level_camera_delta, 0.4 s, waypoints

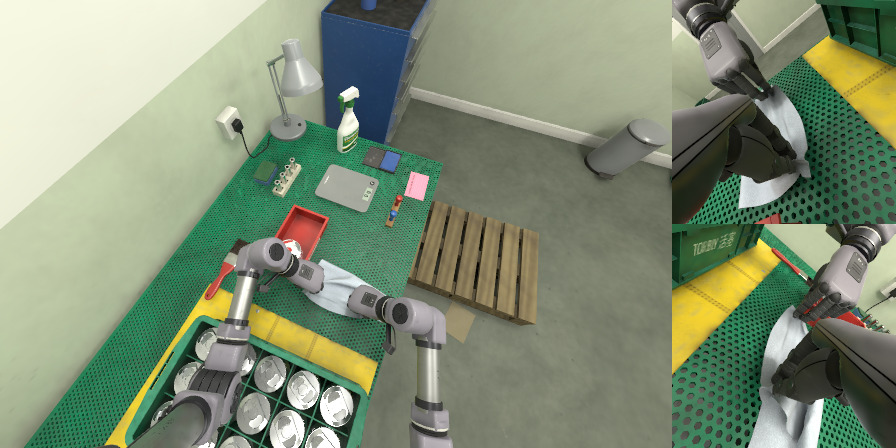R 69 778 97, 1 100 0, -89 0 47, 0, tips 14 41 125, 21 50 126, 5 50 126, -12 43 56, -28 40 51. L -78 779 160, 0 100 0, -94 0 34, 0, tips 14 -39 125, 21 -50 126, 5 -46 125, -12 -42 56, -28 -40 51. Base. Head 6 63. Camera 823, 0 89 45, 100 0 0

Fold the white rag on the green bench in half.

R508489508498500501500t507542476i498478489m500481487r500500500l500500500 L506489508498500501500t507457476i498523489m500517488r500499500l500500499 B500500500
